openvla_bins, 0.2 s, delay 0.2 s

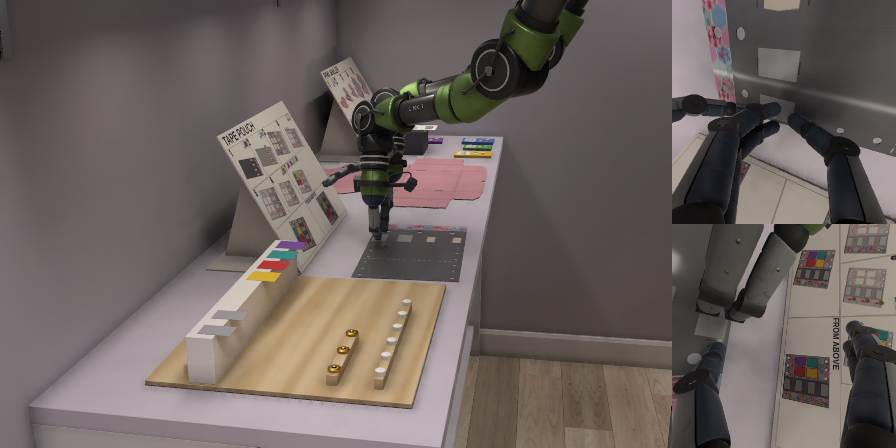R 42 -45 1821, -58 76 -29, -73 -65 -21, 126, tips 0 -75 145, 12 74 147, -12 74 147. L 89 11 1774, 9 78 62, -17 62 -76, 7, tips 0 13 146, 12 -12 147, -12 -12 147. Base. Camera 562, -3 -96 -29

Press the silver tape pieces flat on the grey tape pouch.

128 128 128 128 128 128 255 128 128 128 128 128 128 128 128 128 128 130 130 128 128 128 15 128 128 128 128 128 128 128 128 128 128 128 128
